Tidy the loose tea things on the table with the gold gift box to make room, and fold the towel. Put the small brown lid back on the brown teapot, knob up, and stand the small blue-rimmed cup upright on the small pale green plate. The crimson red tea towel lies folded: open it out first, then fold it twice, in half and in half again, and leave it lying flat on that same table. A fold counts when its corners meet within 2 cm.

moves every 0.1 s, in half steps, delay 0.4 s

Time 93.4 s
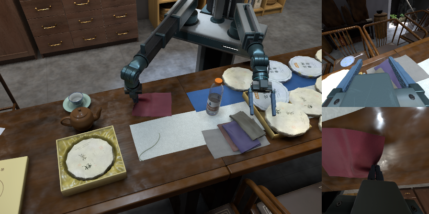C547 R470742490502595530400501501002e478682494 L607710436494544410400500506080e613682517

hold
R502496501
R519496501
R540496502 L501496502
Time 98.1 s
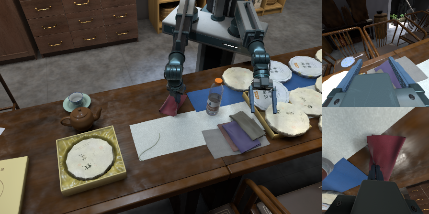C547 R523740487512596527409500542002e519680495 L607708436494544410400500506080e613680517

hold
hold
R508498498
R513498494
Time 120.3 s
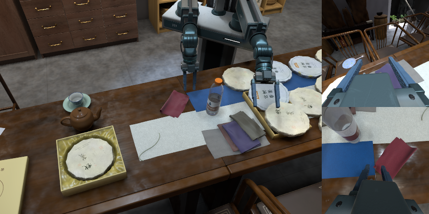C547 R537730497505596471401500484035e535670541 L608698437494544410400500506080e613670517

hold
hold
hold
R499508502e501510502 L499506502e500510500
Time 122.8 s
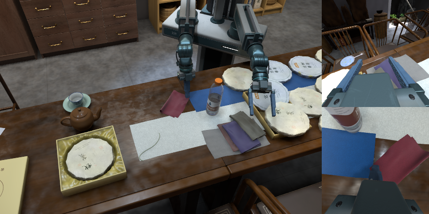C547 R537744498509595471405500470000e533684541 L607711436494544410400500506080e613684517

hold
hold
hold
L501498502
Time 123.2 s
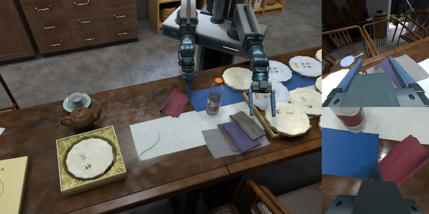C547 R539744499509595471405500470000e534684541 L607711436494544410400500506080e613684517

R499502502 L501500502
R499504502 L501502502
R501506502 L501504502
R501498502 L501496502
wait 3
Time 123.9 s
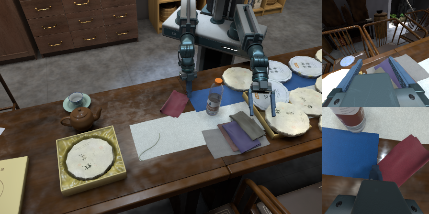C547 R538744499509595471405500470000e534684541 L608712437494544410400500506080e613684517

hold
hold
R500490500e500492500 L498490501e500492500
R500474500e500476500 L498474501e500476500
R499458502e498462501 L501456502e500462500
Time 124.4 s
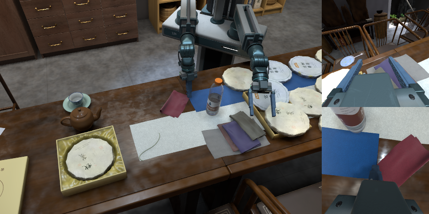C547 R539744499509595471405500470000e534684542 L608712437494544410400500506080e613684518

R499446502e499454504 L501446504e501454502
R501444502e499454504 L501444502e501454502
R501450502e500454500 L499450502e500454500
R501462502e501464498 L499464502e499464498
L501482502
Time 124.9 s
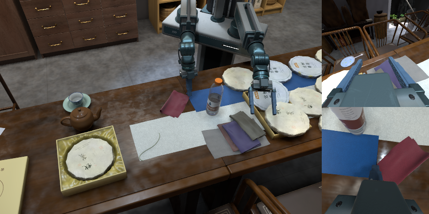C547 R538740499509595471405500470000e534680541 L608708436494544410400500506080e613680517

hold
hold
hold
R498498501500498500540 L499496502
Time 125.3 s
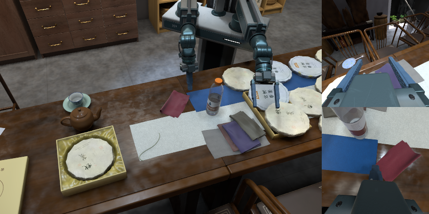C547 R538730499509595471405500470000e534670542 L608698437494544410400500506080e613670518

R493500498503492505540
R486504493507486511540
R480506489510478516540
R476506488513474519531
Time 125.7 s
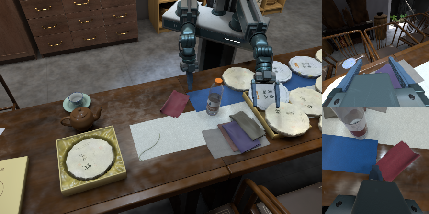C547 R538730499509595471405500470000e534670542 L608698437494544410400500506080e613670517

R476504488513472519500
R476504488515470519500
R474502488517470518500
R474500486517470516500
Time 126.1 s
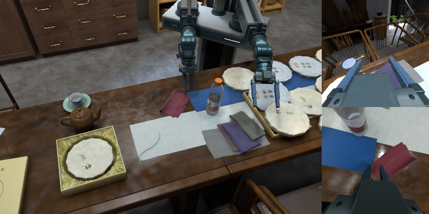C547 R535731497504597478409494458032e534670537 L607698437494544410400500506080e613670518

R474498486517472516500
R474496486519472516500
R476496488518472514500
R476494488518470514500
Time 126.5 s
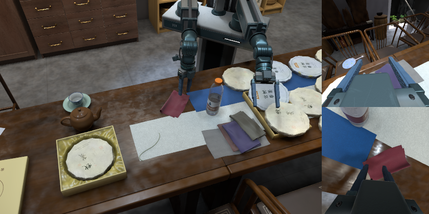C547 R530733494494599489422489439042e534670527 L607698437494544410400500506080e613670518

R474492488520470513500
R474490488521472511500
R479490489519476509500
R483490492515482509500
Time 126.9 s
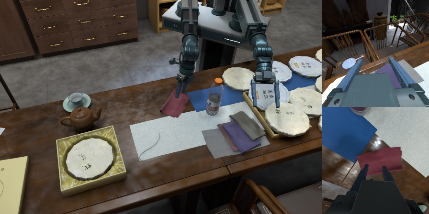C547 R525732491485599500437491423042e535670517 L607698436494544410400500506080e613670518

R491492496507490504500 L501496502
R496496499502496501500
hold
hold
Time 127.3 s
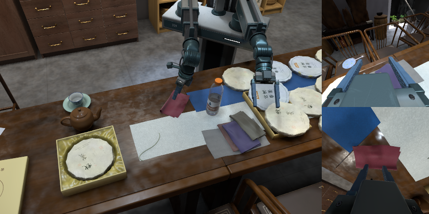C547 R520731488477597510454498411042e535670507 L607698436494544410400500506080e613670518

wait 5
R471496470500500500508
R448496445
R457498454
hold
hold
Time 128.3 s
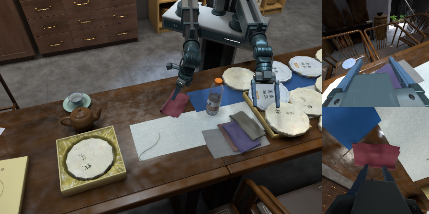C547 R519731487475596512457500410042e535670505 L608698436494544410400500506080e613670517

hold
hold
hold
hold
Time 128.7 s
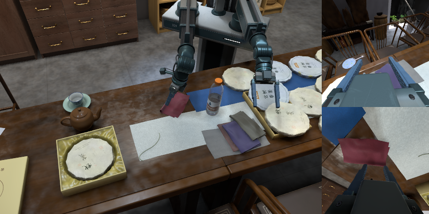C547 R512731479475596512457500410050e529670496 L608698436494544410400500506080e613670517

hold
R501508502e500510500 L501506502e500510500
R501524502e500528500 L501524502e500528500
R498542501e498540501 L501540502e499540498
R498548501e498546501 L499548502e499546498
R501546502e498546501 L499546502e500546500
R501536502e502540499 L499534502e500540500
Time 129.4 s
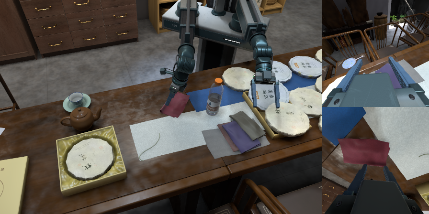C547 R512732479475596512457500410050e529671497 L608699436494544410400500506080e613671517

R501518502e502522499 L501516502e501522502
hold
hold
R493496506
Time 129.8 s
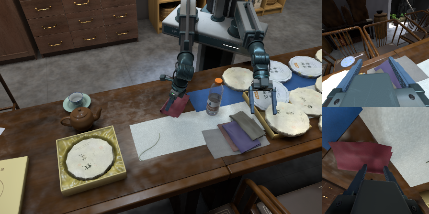C547 R512742479475596512457500410050e529680497 L607709436494544410400500506080e613680517

R486498510
R479498514
R475498515
R473498515
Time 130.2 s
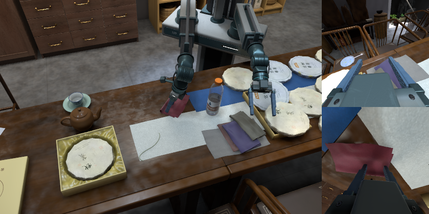C547 R512743479475596512457500410050e529683497 L608711436494544410400500506080e613683517

R475498515
R478498512
R482498511
R489498507
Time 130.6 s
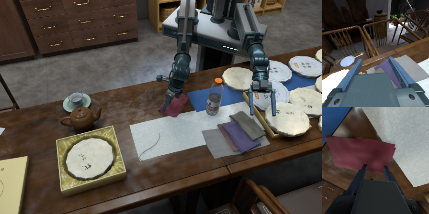C547 R507743482475596512457500410050e525683499 L608711436494544410400500506080e613683517

hold
hold
R501496502
R501486502e501490502 L501486502e500490500
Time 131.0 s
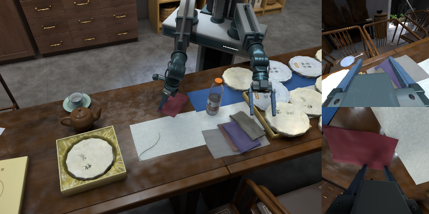C547 R503743484475596512457500410050e521683501 L608711436494544410400500506080e613683517

R501470502e501474502 L501470502e500474500
R499456502e501460502 L499454504e501460502
R499452502e499456502 L499452504e501456502
R501460502e501462502 L501458502e500462500
R501476502e501478502 L501476502e500478500
L501490502
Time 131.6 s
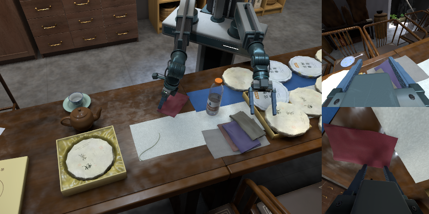C547 R503741484475596512457500410050e521680501 L608708436494544410400500506080e613680517

hold
hold
hold
R527498509500502500492
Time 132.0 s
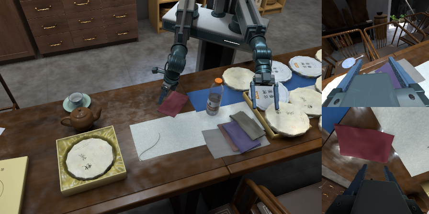C547 R503733484475596512457500410050e521673501 L608701436494544410400500506080e613673517

R557498518
R570496523498504501500
R563496521
R539498515
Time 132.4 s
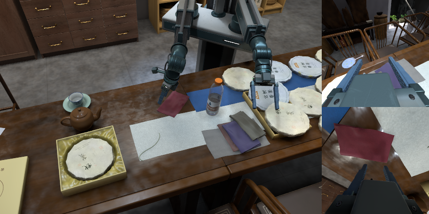C547 R503733484475596512456500410050e521673501 L608701436494544410400500506080e613673517

R516498506
hold
hold
hold
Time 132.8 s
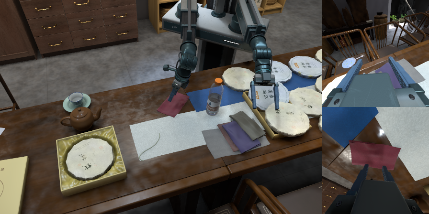C547 R516733488475596512455499411042e532673505 L608701436494544410400500506080e613673517

hold
R499502502 L499502502
R499514502e499518498 L499514502e500518500
R501530502e499532498 L501528502e500532500
R501536502e499540498 L501536502e500540500
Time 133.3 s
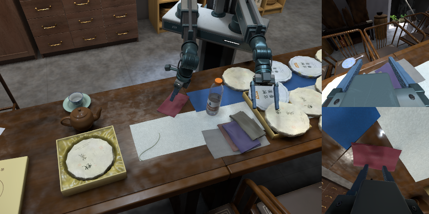C547 R517733488475596512455499411042e533673506 L608701436494544410400500506080e613673517

R501530502e499534498 L501530502e500534500
R501514502e499518498 L499514502e500518500
R501502502
hold
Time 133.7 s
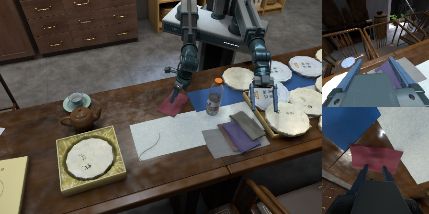C547 R517738488475596512455499411042e533676506 L608705436494544410400500506080e613676517

L501496502
hold
hold
hold
